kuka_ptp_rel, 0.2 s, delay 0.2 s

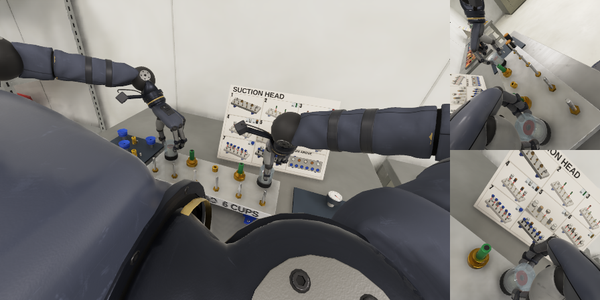R joints 112 51 -125 121 53 -56 82, 519 -197 108, 0 1 -100, 100 5 0, 35, tips 14 21 124, 23 71 125, 6 71 125, -10 43 56, -22 42 51. L joints 96 42 -107 88 129 -59 -68, 526 132 108, 0 1 -100, 16 99 1, 35, tips 16 -20 125, 24 -70 126, 6 -70 126, -10 -43 56, -22 -42 51. Torso joints 705. Base. Camera 20 -189 489, 81 21 -55, 30 -95 8

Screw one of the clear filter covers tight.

R: PTP_REL {A1 -2.13, A2 -6.92, A3 2.73, A4 -5.36, A5 8.45, A6 -12.97, A7 18.43}
R: GRIP(20.5)
L: PTP_REL {A1 -0.66, A2 -7.61, A3 0.28, A4 -8.97, A5 -1.30, A6 -14.45, A7 -18.42}
L: GRIP(20.6)
